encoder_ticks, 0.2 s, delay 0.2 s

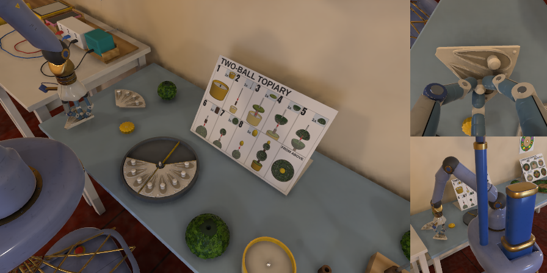R joints -63 43 -14 115 23 26 8, 317 322 65, 0 0 -100, 91 41 -1, 9, tips 0 -11 146, 12 7 146, -11 6 147. Torso joints 530. Base. Camera 209 -509 743, 44 52 -74, 79 -62 4
1327,2533,1885,3354,2310,2339,2134,9,0,-11,146,12,7,146,-11,6,147,530,0,0,2048

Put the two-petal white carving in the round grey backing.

1337,2498,1872,3374,2300,2354,2130,0,0,-6,144,4,2,142,-3,2,142,530,0,0,2048
